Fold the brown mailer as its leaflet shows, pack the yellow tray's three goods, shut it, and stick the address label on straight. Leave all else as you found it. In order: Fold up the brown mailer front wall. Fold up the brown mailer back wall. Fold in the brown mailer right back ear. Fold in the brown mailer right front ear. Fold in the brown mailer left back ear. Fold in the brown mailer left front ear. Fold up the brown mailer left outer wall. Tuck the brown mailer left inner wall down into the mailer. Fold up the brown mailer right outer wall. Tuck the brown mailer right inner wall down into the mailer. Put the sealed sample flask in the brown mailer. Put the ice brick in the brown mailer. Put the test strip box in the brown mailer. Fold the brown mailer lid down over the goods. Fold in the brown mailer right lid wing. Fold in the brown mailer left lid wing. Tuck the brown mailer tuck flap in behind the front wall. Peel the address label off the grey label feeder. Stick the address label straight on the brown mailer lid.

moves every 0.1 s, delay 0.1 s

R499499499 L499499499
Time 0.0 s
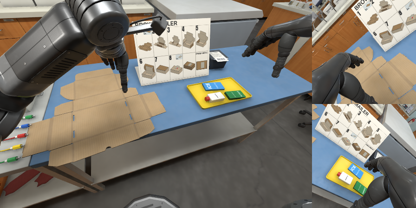C548 R583548342500600503473497596096t515488623i521606624m504606625r487607622l472604602e631524257 L476561336499600500526501404096t515512623i521394624m504394625r487393622l472396602e417551288 E485539

hold
Re501499500 L499500499e500499499
R499499499e502497499 Le500497497
Re503495499 Le499495495
Re503494499 Le499494494
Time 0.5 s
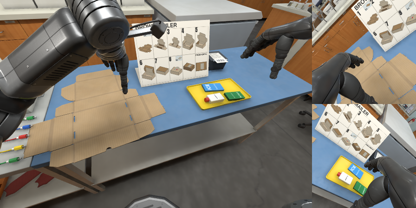C548 R583550343500600503473497596096t515488623i521606624m504606625r487607622l472604602e631525258 L476564337499600500526501404096t515512623i521394624m504394625r487393622l472396602e416553288 E485539

R499500499e503492499 Le499493492
Re504490498 Le499491491
Re504489498 L499500499e498490490
Re504488498 L499501499e498489490
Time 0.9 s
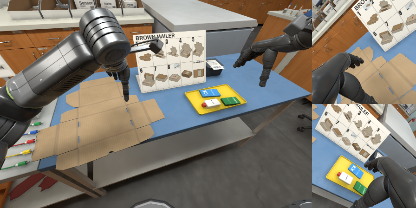C545 R581559348499600503473497596096t515488623i521606624m504606625r487607622l472604602e631530262 L474572342499600500526501404096t515512623i521394624m504394625r487393622l472396602e414558289 E485539

Re504488498 Le499489490
R499499499e504488498 Le499488490
Re503488498 Le499488490
Re503487498 Le499487491
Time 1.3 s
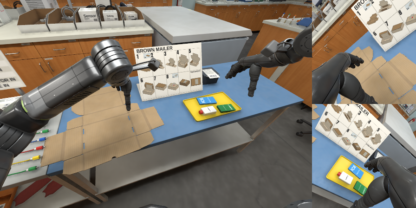C543 R580568352500600502473498596096t515488623i521606624m504606625r487607622l472604602e631535266 L473582346499600500527500404096t515512623i521394624m504394625r487393622l472396602e413563290 E485539

Re503487498 Le500488491
R499498499e502486498 L499498499e500487491
Re502487499 Le500488492
Re501488499 Le500490494
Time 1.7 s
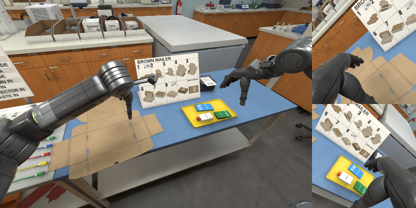C541 R579579357500600503473497596096t515488623i521606624m504606625r487607622l472604602e631540270 L472593351499600500527500404096t515512623i521394624m504394625r487393622l472396602e411568290 E485539

Re501490499 Le500492495
Re501491499 Le501493496
R499497499 L499497499
hold
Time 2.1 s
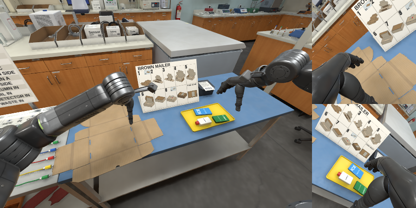C541 R578585358500600503473497596096t515488623i521606624m504606625r487607622l472604602e630542271 L471598352499600500527500404096t515512623i521394624m504394625r487393622l472396602e410571290 E485539

hold
hold
L500498499
hold
hold
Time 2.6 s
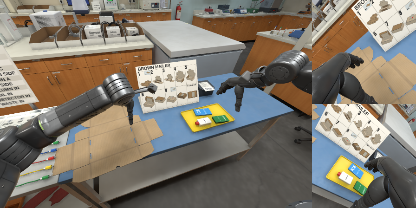C541 R578584358500600502473497596096t515488623i521606624m504606625r487607622l472604602e630542271 L471598352499600500527500404096t515512623i521394624m504394625r487393622l472396602e410571290 E485539

hold
B497503500
B488511500
B476522501
B468530501
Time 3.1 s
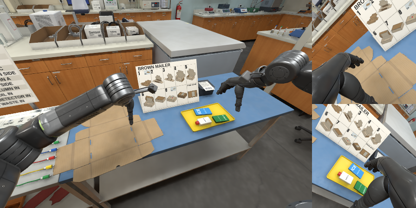C541 R578585358499600502473498596096t515488623i521606624m504606625r487607622l472604602e629542269 L471599351499600500527500404096t515512623i521394624m504394625r487393622l472396602e409571288 E485539

B468530501
B475523500
B487512500
hold
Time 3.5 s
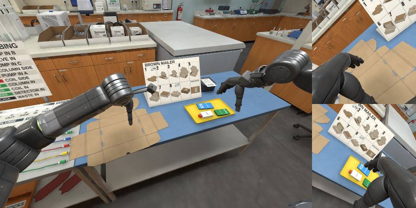C540 R579583359500600504473497596096t515488623i521606624m504606625r487607622l472604602e632542274 L472597353500600501527501404096t515512623i521394624m504394625r487393622l472396602e412571293 E485539

hold
hold
hold
hold
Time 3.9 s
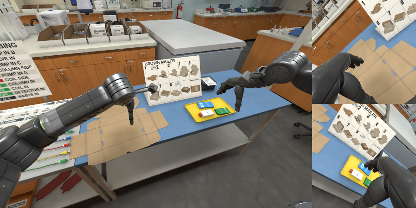C541 R578585358499600502473498596096t515488623i521606624m504606625r487607622l472604602e630542270 L471599352499600500527500404096t515512623i521394624m504394625r487393622l472396602e410571289 E485539

hold
hold
hold
hold
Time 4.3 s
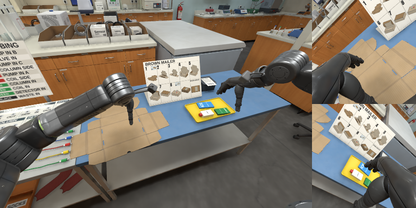C541 R578584358500600503473497596096t515488623i521606624m504606625r487607622l472604602e631542272 L471598352499600500527501404096t515512623i521394624m504394625r487393622l472396602e411571291 E485539

hold
E501501
E514507
E535518
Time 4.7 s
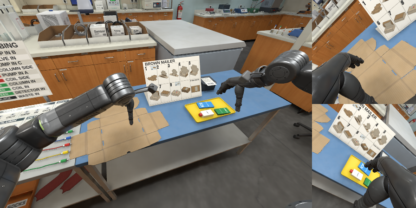C541 R578584358500600503473497596096t515488623i521606624m504606625r487607622l472604602e630542271 L471598352499600500527500404096t515512623i521394624m504394625r487393622l472396602e410571290 E485540

E552526
E549525
hold
hold
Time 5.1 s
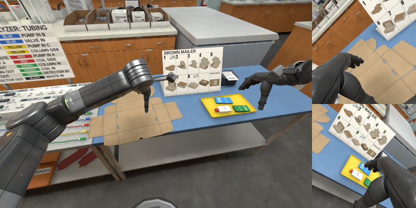C546 R601583343500600503491497600096t515488623i521606624m504606625r487607622l472604602e636540248 L494596357499600500508500400096t515512623i521394624m504394625r487393622l472396602e423569307 E495545

hold
hold
hold
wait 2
R494503497502499500500 L496501502t500497501i500502501m500501500r500501500l500501500
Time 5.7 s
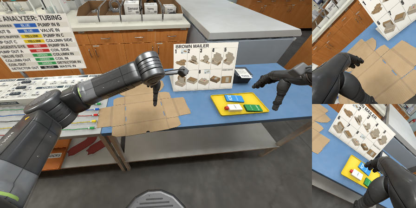C547 R604582340500600503494497600096t515488623i521606624m504606625r487607622l472604602e636540244 L498596357499600500505501400096t515512623i521394624m504394625r487393622l472396602e425569310 E497546

R487508494503498500500 L492504505500501500500t500492502i500504501m500502500r500504500l500502501
R479513490506498501500 L487509510t500499500i500501500m500501500l500502501
R474518487507497502500 L484512512500502500500t500490502i500506501m500505500r500505500l500503502
R471520485508496502500 L483514513500502500500t500499500i500502500m500502500r500502500l500499500
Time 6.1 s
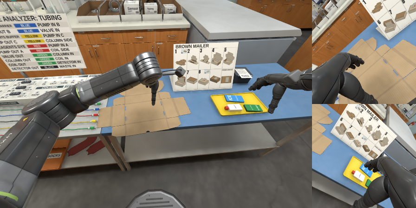C547 R599586337499600508492492599096t515488623i521606624m504606625r487607622l472604602e635533240 L495599360499600500504500400096t515507624i521397625m504395625r488397622l472398603e422570309 E497546

R471522484508496502500 L483515513500502500500t500497500i500505500m500505500r500505500l500501501
R471521484508496502500 L484516514500502500500i500501500m500501500l500504502
R471520485508496502500 L484516514500502500500t500492501i500504501m500503500r500506500l500506503
R470520485508496501500 L485517513499502500500t500499500i500503500m500502500r500502500l500501500
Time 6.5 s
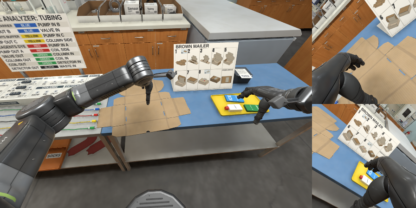C547 R588595332496598519487481597096t515488623i521606624m504606625r487607622l472604602e635532237 L489605365499600500501500400088t515504625i521402625m504400625r488402622l472401605e418573307 E497546

R470521486508496501500 L486518511499502499500t500496500i500504500m500505500r500505500l500502501
R470523486508496501500 L486519511500502499500i500503499m500505500
R470523486508496502500 L487519510500503500500i500504500m500505500r500505500l501504502
R472523486508496502500 L487520509500503500500t500497500i500505500m500505500r500504500
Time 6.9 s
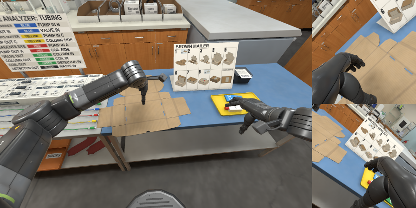C547 R576604327493596529483470594096t515488623i521606624m504606625r487607622l472604602e636539239 L484612370500600499498499400078t515499625i521407625m504405625r488407622l472403606e415576304 E497546

R480517490506497502500 L488519508t500497500m500505500l500504501
R489508496 L491513505t500497500m500505500l500504502
R497501499 Lt500494500i500503500m500502500
L499499500t500486500i500508500m500503500
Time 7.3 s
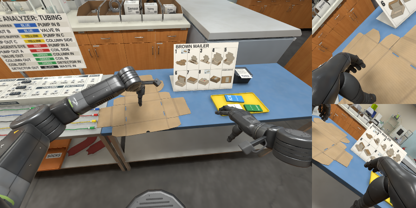C547 R570610324490593535480464591096t515488623i521606624m504606625r487607622l472604602e637543241 L480619373499600499496499400070t515496625i521411625m504411625r488411622l472408608e414578303 E497546

Lt500501500i500501500m500501500
L499499500500501500500t500504500i500497500
hold
L499499500
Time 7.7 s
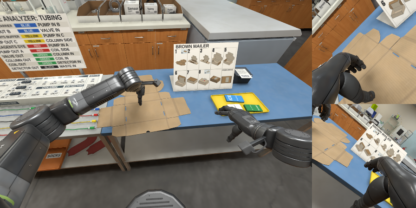C547 R570610324490593535480464591096t515488623i521606624m504606625r487607622l472604602e637543241 L480619373499600499495499400066t515493625i521413626m504412625r488411622l472409609e414578303 E497546

R499499500
hold
hold
R499498500 L499498498
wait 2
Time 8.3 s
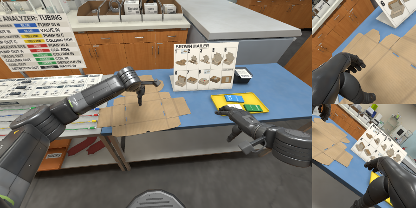C547 R570610324490593535480464591096t515488623i521606624m504606625r487607622l472604602e637543241 L480619373499600499495499400068t515495625i521411625m504412625r488411622l472409609e414578303 E497546

hold
R495506498502499500500 L498502501t500501500m500499500l500499500
R491515495503498500500 L497504503t500500499i500501500m499500500r500501500l500501500
R485526491505498500500 L495508504t500498500i500502500m500501500l500501500e498500499
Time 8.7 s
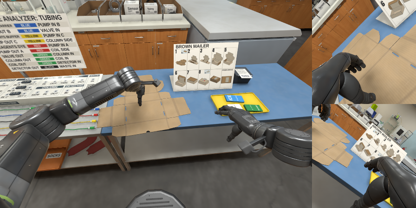C547 R570610324490593535480463591096t515488623i521606624m504606625r487607622l472604602e637544241 L480619373499600499495499400068t515495625i521411625m504412625r488411622l472409609e414578303 E497546

R482532490506497500500 L494511505501500500500t500500499r500502500l500501500
R479536488508497500500 L494513505t500497500
R478537487508497500500 L495513505501501500500t500492500i500504500m500503500r500502500l499498499
R475535485508497501500 L495513505t500497500i500501500m500501500
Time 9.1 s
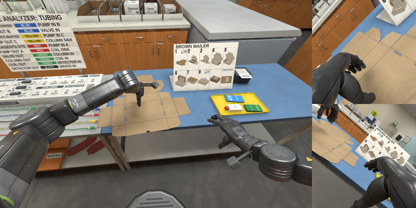C547 R563622321488590542477456587096t515488623i521606624m504606625r487607622l472604602e637554246 L479623375499600499495499400066t515494624i521413625m504413625r488412622l473414610e413579302 E497546

R475532484509497502500 L495513504501501499500t500494500i500504500m500503500r500502500l499499499
R474530484510497502500 L495514503t500502500i501500500m500501500l499497499
R474530483510498503500 L496514502502501500500t500501500i500501500m500502500r500502500
R473529482509498503500 L497514501l499498499
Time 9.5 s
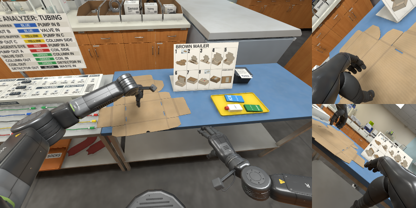C547 R553637315484583554475444579096t515488623i521606624m504606625r487607622l472604602e633575250 L477629377500600500494500400058t515489624i521416625m504415625r488414622l473416611e413583301 E497546

R472529481509499503500 L497514501m499500500r500502500l499496499
R471528480510499503500 L498515501i500501500m500501500l499498499
R469527480510498503500 L499516500
R469525480509498503500e476540497 L500515500501500499500
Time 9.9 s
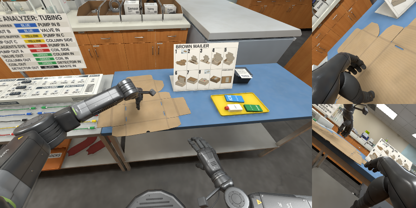C547 R542648308479574564476433570096t515488623i521606624m504606625r487607622l472604602e625592249 L476635378499600501493501400058t515490624i521417625m504416625r488416622l473415610e414585300 E497546

R469524481508498503500e475537497 L499515500
R474518484507499502500e478529497 L499512500
R480513487505499501500 L500508500
R489506493503500501500 L500503500
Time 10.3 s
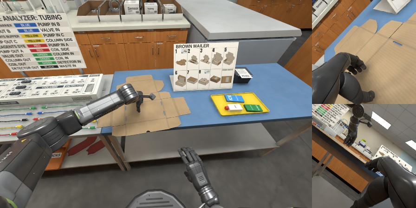C547 R531656301475566571477425562096t515488623i521606624m504606625r487607622l472604602e616605247 L476641378500600502493502400058t515490624i521417625m504417625r488416622l473417611e415588299 E497546

hold
R500500500500500500500
R500499500
hold
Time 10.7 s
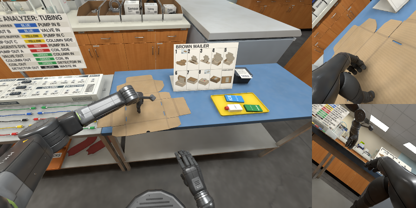C547 R529658300475565572478424561096t515488623i521606624m504606625r487607622l472604602e615606247 L476642378500600502493502400058t515490624i521417625m504417625r488416622l473417611e415588299 E497546

L499500499
L500501499
L500502499
L500502500
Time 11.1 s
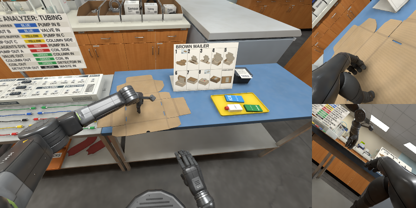C547 R529658300475565572478424561096t515488623i521606624m504606625r487607622l472604602e616606247 L477642378500600502493502400058t515490624i521417625m504417625r488416622l473417611e415588299 E497546

L499502500
L499502500
L499502500
L499502500
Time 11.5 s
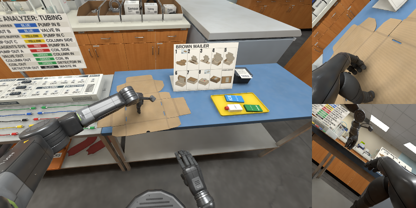C547 R529658300475565572478424561096t515488623i521606624m504606625r487607622l472604602e616606247 L476643378500600502493502400058t515490624i521417625m504417625r488416622l473417611e415588299 E497546

L500502499
L500502499
L499503499t500499500
L499504499
L499500500
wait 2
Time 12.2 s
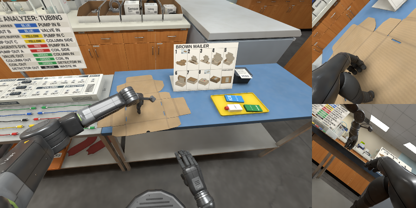C547 R529658300475565572478424561096t515488623i521606624m504606625r487607622l472604602e616606248 L477644378500600502493502400057t515489624i521417625m504417625r488416622l473417611e415589299 E497546

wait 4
L499501499
L499502499500501501500
L499503499
L500504500
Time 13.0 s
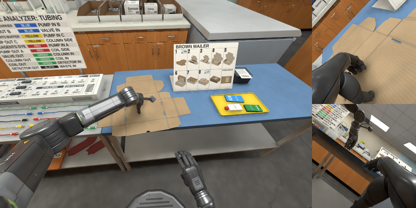C547 R529658300475565572478424561096t515488623i521606624m504606625r487607622l472604602e616606247 L476644378500600502492502400057t515489624i521417625m504417625r488416622l473417611e415589299 E497546

L499504500499500500500
hold
Lt501500501
hold
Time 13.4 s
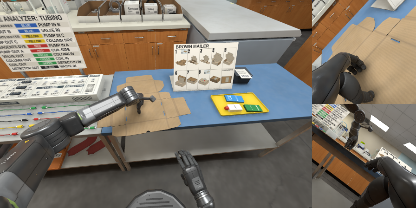C547 R529658300475565572478424561096t515488623i521606624m504606625r487607622l472604602e615606247 L477644378500600501492501400057t515489625i521417625m504417625r488416622l473417611e416589299 E497546

hold
L500504499
L502504499t501501500
L505503498
L508503497500501500500
L511503495
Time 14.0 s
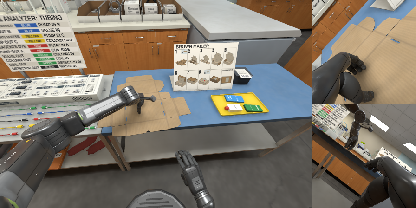C547 R529658300475565572478424561096t515488623i521606624m504606625r487607622l472604602e616606247 L477644378499600501492501400057t514489625i521417625m504417625r488416622l473417611e416589299 E497546

L511504493500501500500
L510504490500501500500
L507503488500502500500t503501500
L506503487t504502500m500501500
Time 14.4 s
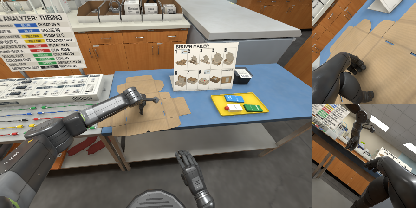C547 R529658300475565572478424561096t515488623i521606624m504606625r487607622l472604602e616606247 L481644376499600501491501400056t513488625i521417625m504417625r488416622l473417611e418589299 E497546

L504503487500502500500
L503503487t503503500
L502503487
L501503487500501500500
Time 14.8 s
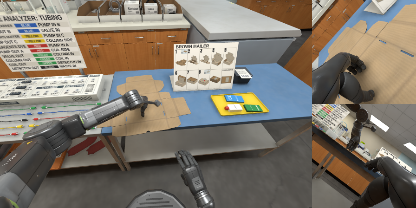C547 R529658300475565572478424561096t515488623i521606624m504606625r487607622l472604602e616606247 L483644371499600501488501401055t516488624i521417625m504417625r488416622l473417611e416590298 E497546

L501503487t501504500
L500504487500502500500
L501503486
L500503486t500505500
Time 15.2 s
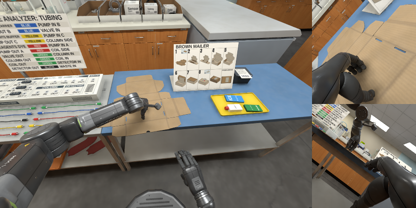C547 R529658300475565572478424561096t515488623i521606624m504606625r487607622l472604602e616606247 L484644366499600502486501401055t517487624i521417625m504417625r488416622l473417611e413592296 E497546

L500503486500501500500
L500504487t499504500
L500504487499502500500t499504500m500499500
L500504486t499504500
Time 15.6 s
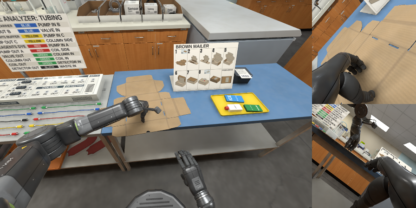C547 R529658300475565572478424561096t515488623i521606624m504606625r487607622l472604602e616606247 L484644362499600502485502401056t516489624i521417625m504417625r488416622l473417611e412593295 E497546

L500503486
L500503487500501500500t499501500i500501500l500494498
L499504490t500494500i500503500l500497498
L499504493t500489500i500505500m500503500
